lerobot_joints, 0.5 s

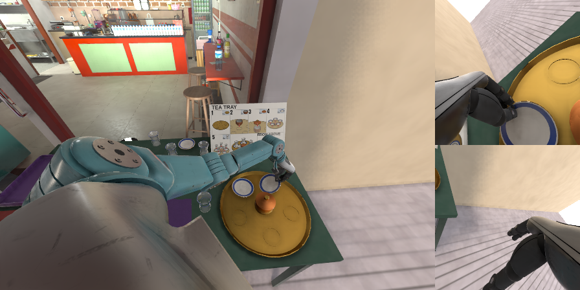R joints 3 31 -3 137 23 -95 24, 383 -277 211, 0 0 -100, 100 0 0, 96, tips 15 -12 123, 21 106 124, 4 106 125. L joints 43 16 -22 52 39 -62 -29, 581 240 59, -12 8 -99, -84 52 14, 0, tips 15 -39 124, 21 -53 126, 4 -53 125. Torso joints 429. Base. Head 52 42. Camera 85 66 673, 46 59 -67, 79 -62 0
{"right_j1.pos": 3.5, "right_j2.pos": 31.4, "right_j3.pos": -2.8, "right_j4.pos": 137.0, "right_j5.pos": 23.0, "right_j6.pos": -94.8, "right_j7.pos": 24.3, "right_grip.pos": 100, "right_thumb_x.pos": 15.0, "right_thumb_y.pos": -11.9, "right_thumb_z.pos": 123.1, "right_index_x.pos": 21.2, "right_index_y.pos": 105.6, "right_index_z.pos": 124.3, "right_middle_x.pos": 4.0, "right_middle_y.pos": 106.1, "right_middle_z.pos": 125.3, "left_j1.pos": 43.1, "left_j2.pos": 15.8, "left_j3.pos": -21.8, "left_j4.pos": 52.2, "left_j5.pos": 39.1, "left_j6.pos": -62.1, "left_j7.pos": -28.7, "left_grip.pos": 0, "left_thumb_x.pos": 15.1, "left_thumb_y.pos": -39.4, "left_thumb_z.pos": 123.6, "left_index_x.pos": 21.4, "left_index_y.pos": -52.9, "left_index_z.pos": 125.7, "left_middle_x.pos": 4.1, "left_middle_y.pos": -53.3, "left_middle_z.pos": 124.9, "t1.pos": 429.4, "forward.pos": 0.0, "left.pos": 0.0, "turn_left.pos": 0.0, "pan.pos": 52.0, "tilt.pos": 42.0}

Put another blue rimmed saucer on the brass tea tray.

{"right_j1.pos": 3.5, "right_j2.pos": 31.4, "right_j3.pos": -2.9, "right_j4.pos": 137.0, "right_j5.pos": 23.0, "right_j6.pos": -94.8, "right_j7.pos": 24.3, "right_grip.pos": 100, "right_thumb_x.pos": 15.0, "right_thumb_y.pos": -11.9, "right_thumb_z.pos": 123.1, "right_index_x.pos": 21.2, "right_index_y.pos": 105.6, "right_index_z.pos": 124.3, "right_middle_x.pos": 4.0, "right_middle_y.pos": 106.1, "right_middle_z.pos": 125.3, "left_j1.pos": 47.2, "left_j2.pos": 12.4, "left_j3.pos": -22.1, "left_j4.pos": 40.3, "left_j5.pos": 39.7, "left_j6.pos": -56.1, "left_j7.pos": -33.3, "left_grip.pos": 0, "left_thumb_x.pos": 15.8, "left_thumb_y.pos": -47.8, "left_thumb_z.pos": 120.8, "left_index_x.pos": 20.7, "left_index_y.pos": -48.3, "left_index_z.pos": 123.4, "left_middle_x.pos": 4.3, "left_middle_y.pos": -51.0, "left_middle_z.pos": 124.2, "t1.pos": 429.4, "forward.pos": 0.0, "left.pos": 0.0, "turn_left.pos": 0.0, "pan.pos": 52.0, "tilt.pos": 42.0}
